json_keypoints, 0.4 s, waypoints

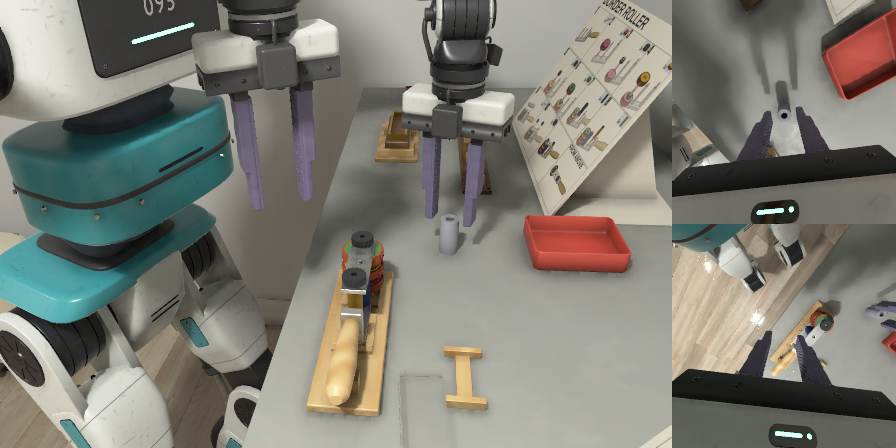R 333 -55 996, 0 0 -100, 64 77 0, 42. L 445 174 883, 0 0 -100, 100 0 0, 42. Base. Camera 665 -502 1272, -44 74 -50, 87 49 -4
{"right": {"points": [332.7, -55.3, 1116.1, 313.0, -79.5, 996.1, 353.0, -31.5, 996.2]}, "left": {"points": [444.3, 173.9, 1002.8, 475.6, 173.7, 882.9, 413.4, 173.6, 882.7]}, "base": [0.0, 0.0, 0.000]}

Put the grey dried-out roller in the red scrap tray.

{"left": {"points": [443.9, 174.0, 983.4, 475.4, 173.6, 863.5, 413.1, 173.5, 863.3]}, "base": [-0.3, 0.0, 0.000]}
